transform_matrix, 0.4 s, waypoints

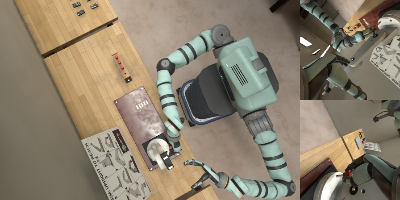R 513 209 948, 33 5 -94, -15 99 0, 11, tips 13 26 105, 18 50 105, 3 50 106. L 493 325 1125, 100 -5 0, 5 100 -1, 81, tips 13 11 103, 18 -89 104, 3 -89 105. Base. Camera 591 94 2055, -5 -14 -99, -94 34 0
right matrix: -0.931 -0.147 0.334 0.513 -0.139 0.989 0.047 0.209 -0.337 -0.003 -0.941 0.948; gripper: 0.011; thumb: 0.013 0.026 0.105; index: 0.018 0.050 0.105; middle: 0.003 0.050 0.106
left matrix: -0.002 0.055 0.998 0.493 -0.008 0.998 -0.055 0.325 -1.000 -0.008 -0.001 1.125; gripper: 0.081; thumb: 0.013 0.011 0.103; index: 0.018 -0.089 0.104; middle: 0.003 -0.089 0.105
base: 0.000 0.000 0.000

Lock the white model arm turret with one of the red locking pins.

right matrix: -0.929 -0.146 0.339 0.528 -0.137 0.989 0.050 0.227 -0.343 0.000 -0.939 0.942; gripper: 0.008; thumb: 0.014 0.029 0.104; index: 0.018 0.049 0.105; middle: 0.003 0.049 0.105
left matrix: -0.002 0.054 0.999 0.493 -0.007 0.999 -0.054 0.325 -1.000 -0.008 -0.002 1.125
